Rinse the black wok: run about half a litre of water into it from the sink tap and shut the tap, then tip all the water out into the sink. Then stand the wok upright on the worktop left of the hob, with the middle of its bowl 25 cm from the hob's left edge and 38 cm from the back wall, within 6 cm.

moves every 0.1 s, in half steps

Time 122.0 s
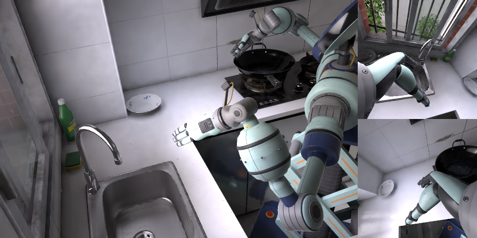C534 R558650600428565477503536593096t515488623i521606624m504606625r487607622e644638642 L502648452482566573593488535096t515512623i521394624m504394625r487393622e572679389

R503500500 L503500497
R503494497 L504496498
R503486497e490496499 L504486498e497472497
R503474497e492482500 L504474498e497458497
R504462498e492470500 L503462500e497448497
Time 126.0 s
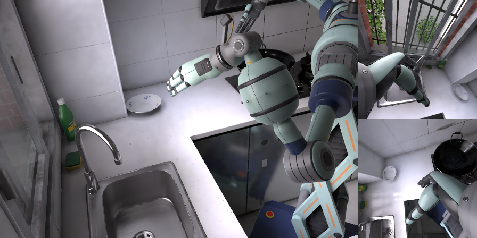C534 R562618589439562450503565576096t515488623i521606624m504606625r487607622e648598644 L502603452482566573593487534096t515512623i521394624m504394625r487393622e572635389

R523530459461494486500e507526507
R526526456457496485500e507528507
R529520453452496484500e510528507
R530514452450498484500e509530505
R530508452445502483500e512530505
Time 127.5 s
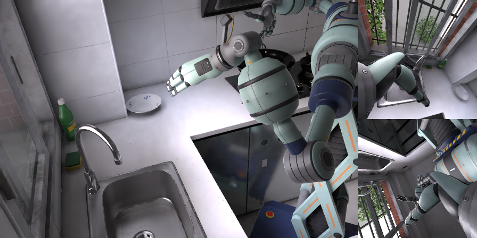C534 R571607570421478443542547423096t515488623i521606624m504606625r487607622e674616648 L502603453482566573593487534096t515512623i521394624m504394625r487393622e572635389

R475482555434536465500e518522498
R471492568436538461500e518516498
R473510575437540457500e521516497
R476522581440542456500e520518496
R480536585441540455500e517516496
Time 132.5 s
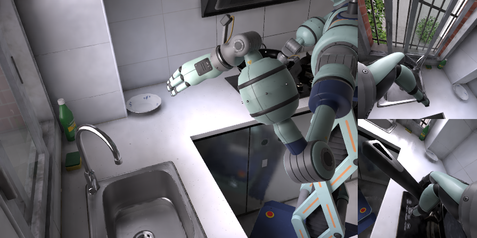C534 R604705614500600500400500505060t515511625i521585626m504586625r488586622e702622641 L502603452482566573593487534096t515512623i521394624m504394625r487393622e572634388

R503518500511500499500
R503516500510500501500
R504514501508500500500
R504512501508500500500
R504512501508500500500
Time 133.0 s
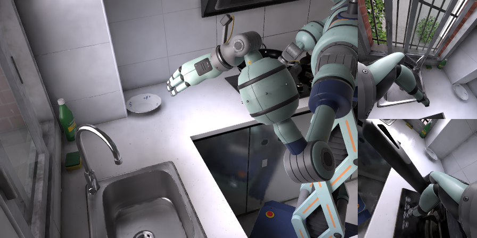C534 R605709615501600509400500506063t515508625i521585626m504586625r488586622e700626642 L502603453482566573593487534096t515512623i521394624m504394625r487393622e572634388

R504512501508500500500
R503508503
hold
hold
hold
Rt500499500i500487500m500490500r500488500
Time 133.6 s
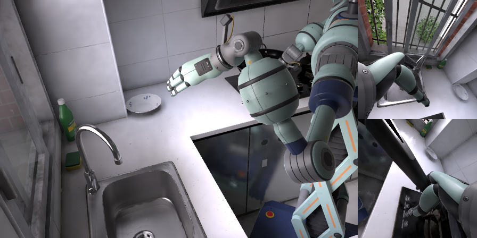C534 R605710616501599511400500506063t515508625i521585626m504586625r488586622e699628642 L502603452482566573593487534096t515512623i521394624m504394625r487393622e572634388

Ri502493502m499493503r497493502
Ri502485499m500486497r498486498
Ri502485498m500486496r499486497
Rt501505500i501485498m501486496r501486497
Rt502515499i499486496m501487495r502487496
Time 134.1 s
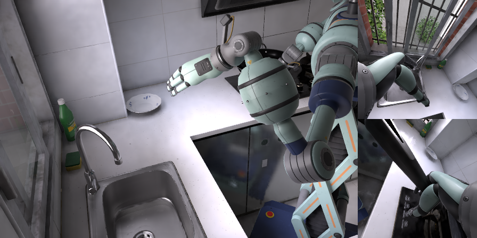C534 R605710616501599512400500506043t515508625i523564625m504567623r486566620e699628642 L502603452482566573593487534096t515512623i521394624m504394625r487393622e572634388

Ri498486495m501487494r502487495
Ri498487495m500488494r502488494
Ri498487494m500488493r501488494
Ri498488493m500489492r501489493
Ri499488492m500489491r501489492
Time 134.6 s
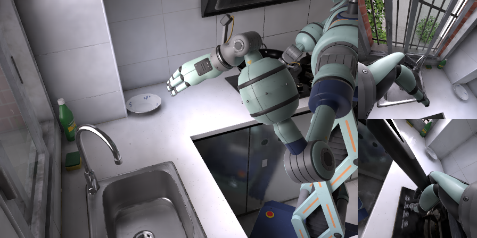C534 R605710616501599512400500506010t517522624i520544617m505548613r488547611e699627642 L502603453482566573593487534096t515512623i521394624m504394625r487393622e572634388

Ri499490492m501490491r502490492
Ri501493494m500491491r501491491
Ri499496495m500492490r501491491
Ri499497496m500492490r501492490
R504502498i499498496m500493490r501493490
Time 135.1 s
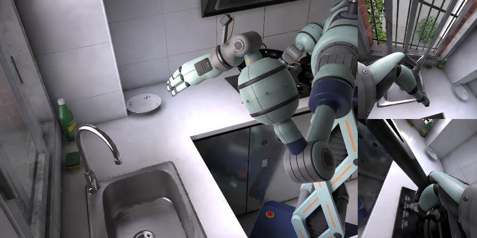C534 R605710616501599512400500506000t517522624i519533607m505534598r490533597e699627642 L502603453482566573593487534096t515512623i521394624m504394625r487393622e572634388

Ri500498496m500494489r501493490
Ri500499496m500496490r501494490
Ri500499496m500498492r501495490
Ri500499496m500500494r501497492
Rt501511500i500499496m500501495r500498492
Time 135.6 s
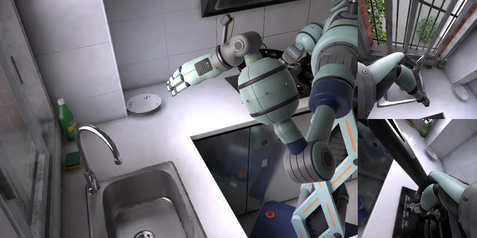C534 R605711616501599511400500506000t517522624i519531600m505528584r492524583e699628642 L502603452482566573593487534096t515512623i521394624m504394625r487393622e572634388

Ri500499496m500501496r500498491
Ri500499496m500501496r500498491
Ri500499496m500501496r501498491
Ri500498495m500501496r501499491
Ri499498495m500502496
Ri499498494m500502496
hold
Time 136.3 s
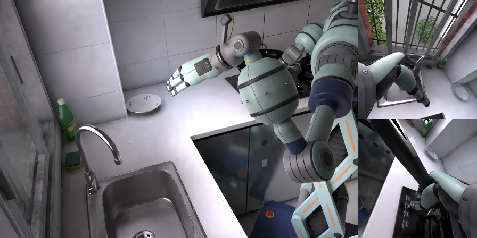C534 R605711616501599511400500505000t517529624i519532595m505531575r492524574e699628642 L502603453482566573593487534096t515512623i521394624m504394625r487393622e572634388

Ri500498494m500502496
Ri500498494m501502496
Ri500498494
Ri500498494
Ri500498494
Ri500498493
hold
R504494498
R504492498
hold
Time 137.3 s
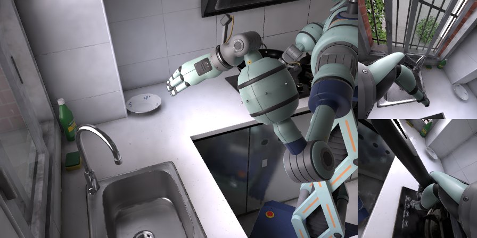C534 R605711616501599511400500505000t517530624i519532587m506532574r492524573e699627642 L502603453482566573593487534096t515512623i521394624m504394625r487393622e572634388

R503496497
hold
Rt500502500i500499497m500501498r500499497
Rt500501500i500500498m500500499r500500499
Rt500499500i500500501m500501500r500501500
hold
Rt500499500i500501501m500501500r500501500
Rt500499500i500501501m500501500
Rt499494500i501508515m499504515r498509519
Rt500487500i502521527m499523537r496532539
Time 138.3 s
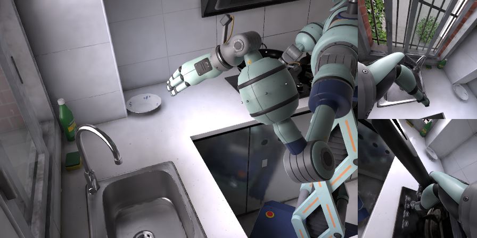C534 R605711616501599511400500506000t517527624i519533591m506533578r492527579e699627642 L502603453482566573593487534096t515512623i521394624m504394625r487393622e572634388

Rt498485500i502534531m498549546r496556542
Rt499485500i501537522m499541532r498552526
Rt499490500i500531511m499525512r500525508
Ri500519504m500512503r500511501
Rt500498500i500510501m500508502
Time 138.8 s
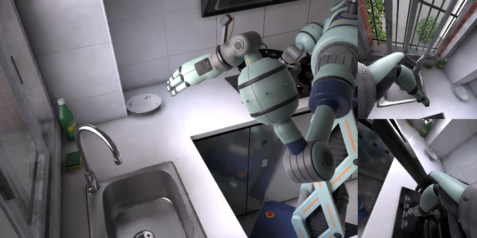C534 R605710616501599512400500506056t515508624i521580625m504578623r488581621e699627642 L502603453482566573593487534096t515512623i521394624m504394625r487393622e572634388

Ri500505500m500507502
Rr499502500
R504502498
Rm500501500r500501500
R504502498
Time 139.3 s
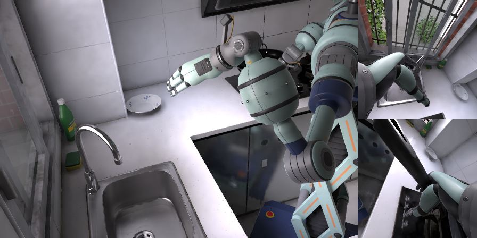C534 R605710616501599512400500506063t515508624i521585625m504585625r488586621e699627642 L502603453482566573593487534096t515512623i521394624m504394625r487393622e572634388

hold
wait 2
R501500499500502500500
R500500500500504500500
R501500499500504500500
hold
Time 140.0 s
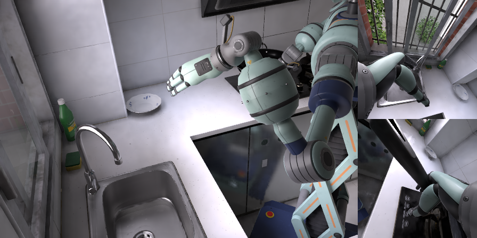C534 R604711616501599511400500508063t515508624i521585625m504585625r488586621e699628642 L502603453482566573593487534096t515512623i521394624m504394625r487393622e572634388

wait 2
Rt501511500i500490501m500490501r499489500
Ri502493502m499493503r496493503
Rt501509500i502485499m500486497r498486498
Ri502485498m500486496r500486497
Ri500485497m501486496r501486497
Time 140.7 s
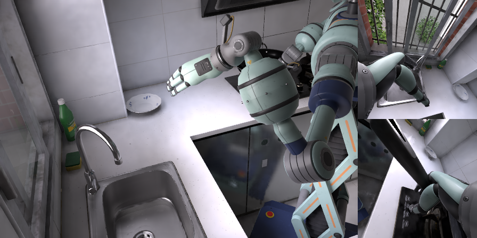C534 R604711616501599511400500508038t517518624i523570625m504571624r485571621e699628642 L502603453482566573593487534096t515512623i521394624m504394625r487393622e572634388

Ri499486496m501487495r502487496
Ri498487495m501487494r502487495
Ri498487495m500488494r502488494
Ri498487494m500488493r501488494
Ri499488493m500489492r501489493
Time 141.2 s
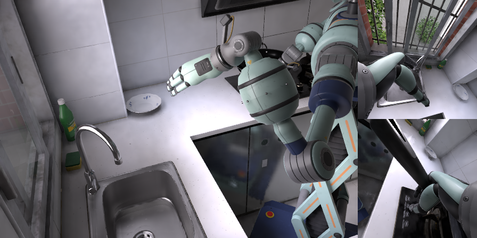C534 R604711616501599511400500508017t517518625i521549618m505551616r488551613e699628642 L502603453482566573593487534096t515512623i521394624m504394625r487393622e572634388

Ri499488493m500489492r501489492
Ri498489492m500490491r502490492
Rt501509500i499491492m500491491r501491491
Rt501517500m500491490r500491491
Rt503528493i500497495m501492490r501492490
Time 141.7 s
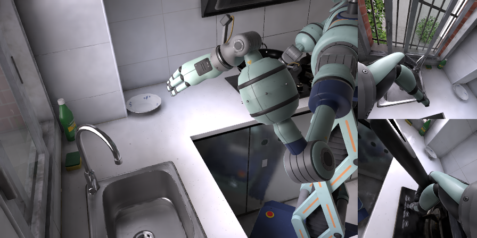C534 R604711616501599511400500508000t517525625i519533606m505536602r490536600e699628642 L502603453482566573593487534096t515512623i521394624m504394625r487393622e572634388

Rt505533487i500498496m501493490r501493490
Rt505533485i499496494m500494489r502493490
Rt505532485i499494493m500496491r501494490
Rt505531484i499492492m500497492r501495489
Rt505531483i499491491m500498493r501497491
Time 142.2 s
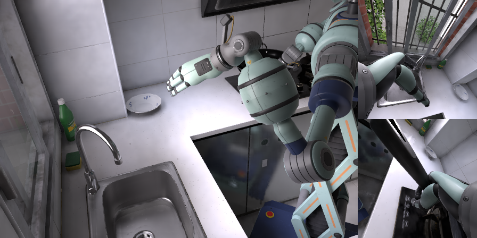C534 R604711616501599511400501508000t519535622i520539605m505529591r491525585e699628642 L502603453482566573593487534096t515512623i521394624m504394625r487393622e572634388

Rt504530483i499491491r501496489
Rt502530482i499492491m501499493r501497489
Rt503529482i499492491m501499493r500497489
Rt503528481i499492490r500498491
Rt503527482i499492491m501498493r500499492
Rt503526483i499493491m501498493r500500493
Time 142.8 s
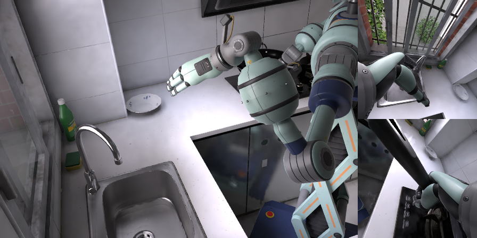C534 R604711616501599510400501507000t520544613i520538597m505530588r492524574e699628642 L502603453482566573593487534096t515512623i521394624m504394625r487393622e572634388

Ri499493491r499501495
R503494500
R503492500
hold
Rt501522485i499494491m501498492r500502497
Rt500522484i499494491
Rt500522484i499494491
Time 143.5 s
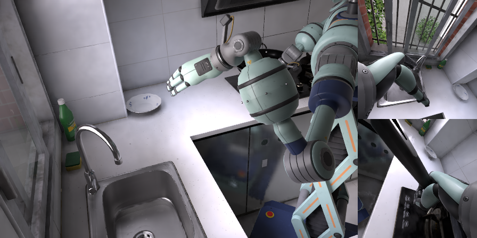C534 R604710616501599511400500508000t520549611i520540593m505532587r491526574e699628642 L502603453482566573593487534096t515512623i521394624m504394625r487393622e572634388

R501496499504500498500t499521484i499494491m501497491r500501496 L501500499499500501500t500497501i500503501m500503500r500504500
R503496500507500495500t499521483i499494491 L497502500492500503500t500494501i500507501m500507500r500507500
R503496500511498494500i499495491m501497491 L496502502492500503500t500490501i500510501m500510500r500510500
R503496500512496492500 Lt500489500i500510500m500511500r500510500
R503494500514498491500e466518507 L503498497t500489500i500510500m500511500r500511500
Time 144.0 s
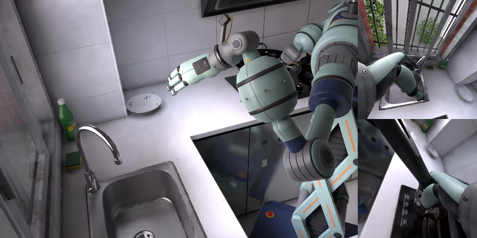C534 R605711616506599516400505508000t519551608i520540588m504533586r492527576e697630642 L500604453481569570593490535080t515500624i521406625m504405625r488405622e572633388

R503490500518498489500t499520483i500496491m501497490 Lt500489500i500510500m500511500r500511500
R494480503519496488500 Lt500489500i500511500m500511500r500511500
R485468508519496488500t499520482i500496491r500500494 Lt500489500i500511500m500511500r500511500
R467452516519498491500t499518484i500497492m501496490 L499500499496500502500t500489500i500511500m500511500r500511500
R446438521518496495500i500497492m502497490 L493504499489500503500t500490500i500511500m500512500r500511500
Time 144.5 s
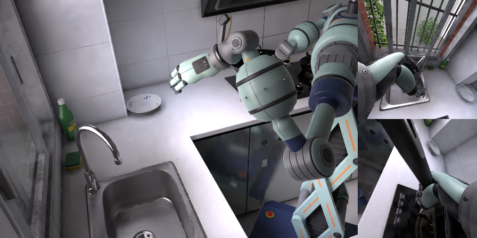C534 R600704619515597520401514508000t519555604i520537577m504535585r491530582e691631644 L500604453480571568593492535047t515484624i521423626m504422625r488422622e572632388

R433424515517488499500t498515487i500498492 L486506501483498507500t500490500i500505500m500505500r500505500
R433428496518478500500 L483506501479498508500t500498500i500505500m500505500r500505500
R439442478526468502500 L483506501479500508500t500498500i500503500m500503500r500503500
R449452470526466502500 L483508501479498508500m500501500r500503500
R456454468526466502500t499511492i500502496m501498491 L480508501478498510500t500490498i500506499m500503499
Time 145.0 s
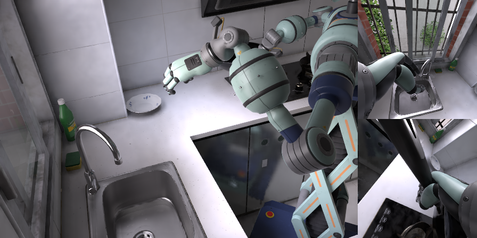C534 R582690616509596526402513485000t517557601i520536571m505536581r491530582e678633646 L493607455474581552593506537034t515478624i521430625m504429625r488429622e570626388

R464460468524468503500 L482508502475498510500t500498500i500501500m500501500
R469464469523468504500m501498491 L485508502476498508500t500496499i500503499m500502499
R473466470520468505500m500498491r501498493 L485506502478500510500t500503501i500497500m500500501
R474468469522468506500e456498501 L483508501478498510500i500498500
R476468467520468507500e456498504 L483510501476498508500
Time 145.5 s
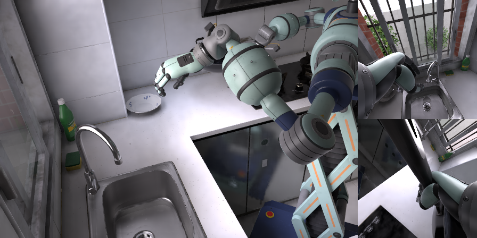C534 R573683608500595530411514456000t517557601i520537570m505537579r491531583e668633646 L486610456466589531591522536031t515476624i521431625m504430626r488429622e568617388

R478466464519468509500 L482508502476498508500
R482468463519468509500 L482510502478498510500
R484466464518468510500 L485506502478500510500
R484464464516468512500 L485508502476500508500
R485464463516468512500 L483508501475498510500
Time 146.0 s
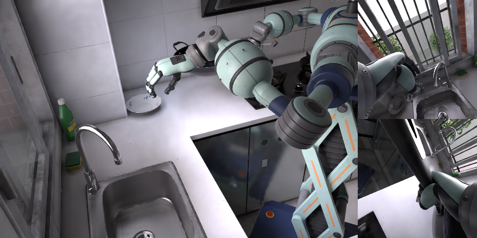C534 R568676598491595530429515431000t517557601i520537570m505537579r491531584e659631646 L479613457459591510588537530031t515476624i521430625m504430626r488429622e566607390

R487464467515468513500 L483508501477498511500
R487466467514470515500 L483510501478498510500
R487466464512470514500 L485508502479498508500
R487464464511468515500 L487506502481498507500
R485464463511468518500 L489506501483500507500
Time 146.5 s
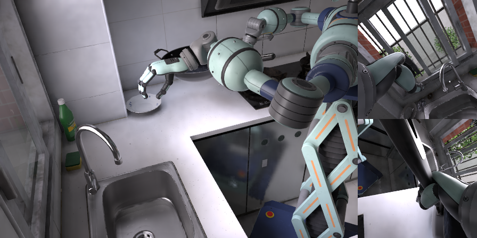C534 R563670589483595526453516413000t517557601i520537570m505537579r490531584e649630645 L473616459452587490585549522031t515476624i521430625m504430626r488429622e562596394

R484466458511470518500 L491504498486500506500e475462534
R482466454509470517500 L493504496488498505500e475466534
R477466447505468518500 L498502496492498503500e478468531
R473466441504468520500
R470468435503472521500
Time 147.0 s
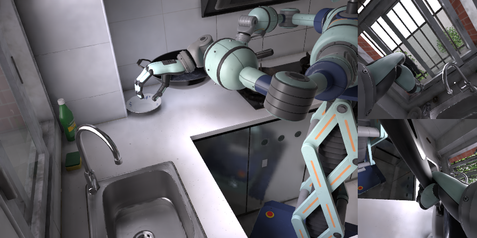C534 R555663576475595520481515403000t517557601i520537570m505537579r490531584e634628640 L470617460450585483583553519031t515476624i521430625m504430626r488429622e560593397

R471470431503474521500 L507496493
R471472431503476521500e436498464
R471474434500478521500e438498461
R476478440500482521500e448504462
R477480447501484520500e456506463
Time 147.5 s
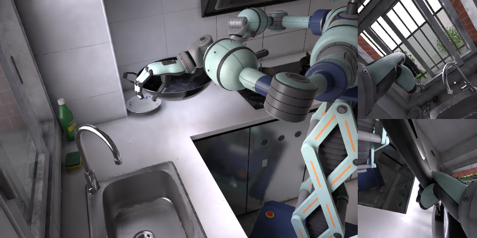C534 R546659558471595514502516401000t517557601i520537570m505537579r490531584e617627630 L470617459450585483583553519031t515476624i521430625m504430626r488429622e560593397

R482480454500488521500e464504468
R488484460498490520500e472504475
R493486472498494520500e484504485
R499488486495498520500e497510494 L507496495
Re504510501
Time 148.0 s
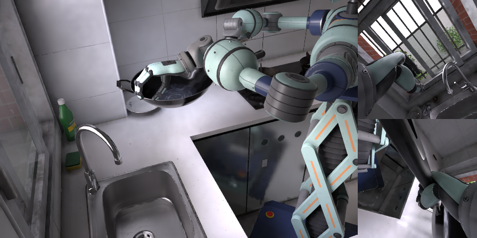C534 R542658551471595513509516402000t517557601i520537570m505537579r490531585e608625623 L470617459450585483583553519031t515476624i521430625m504430626r488429622e560593397

Re507510504
R508492500494500522500e507514504
R508490497491500522500e507512504
Re503508503
R506488497493500520500
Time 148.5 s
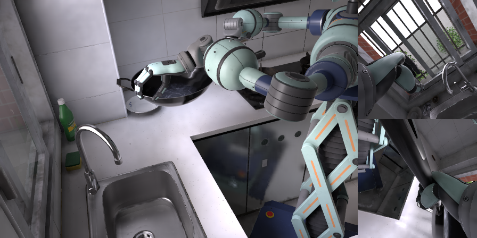C534 R542658551470595511509514401000t517557601i520537570m505537579r490531585e609626623 L470617459450585483583553519031t515476624i521430625m504430626r488429622e560593397

hold
hold
R506490497495500520500
hold
L511494494
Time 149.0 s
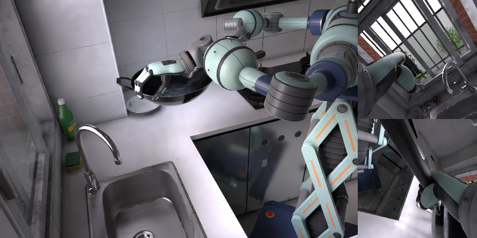C534 R542658551469595510509513401000t517557601i520537570m505537579r490531585e610626624 L470617459450585483583553519031t515476624i521430625m504430626r488429622e560593397

L514494491
L512494492
hold
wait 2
E505498
E526489
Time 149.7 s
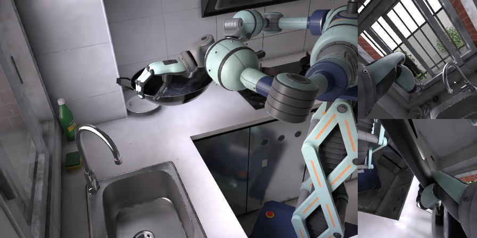C534 R542658551469595510509513401000t517557601i520537570m505537579r490531585e610626624 L471617459450585483583553519031t515476624i521430625m504430626r488429622e560594396

E558476
R507488496495500520500 E589464
E607457
E608457
E589464
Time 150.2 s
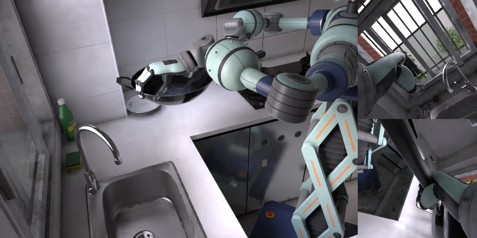C534 R542658551469595509509512401000t517557601i520537570m505537579r490531585e610627624 L471617459450585483583553519031t515476624i521430625m504430626r488429622e560594396

E556477
hold
hold
hold
hold
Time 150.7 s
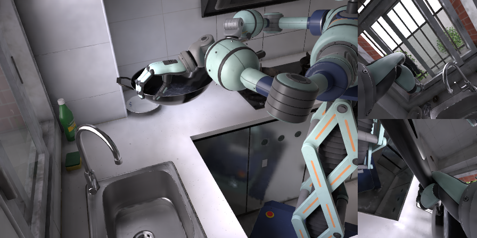C534 R542658551469595509509512401000t517557601i520537570m505537579r490531585e610627624 L471617459450585483583553519031t515476624i521430625m504430626r488429622e560594396

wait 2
R506490497
R506494497 L507500495
R506504497e493510493 L507510495e486490521
R506514497e493522493 L507522495e486504521
R506524497e495542495 L507532495e486514521
R506528499e495548495 L505536495e486516521
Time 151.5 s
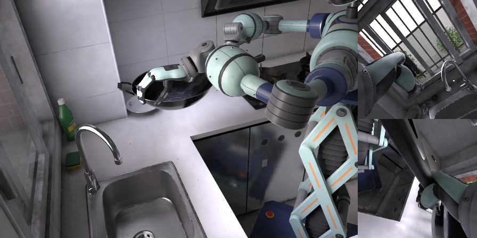C534 R542663551470595509509513401000t517557601i520537570m505537579r490532585e610630624 L471622459450585483583553519031t515476624i521430625m504430626r488429622e561599396

R506538499e497554494 L507544496e486522521
R508544498e497558494 L507548496e485524519
R508536498e497554494 L507542495e485522519
R506528499e497550494 L507536495e485518519
R506528497e497548494 L507536495e486516521
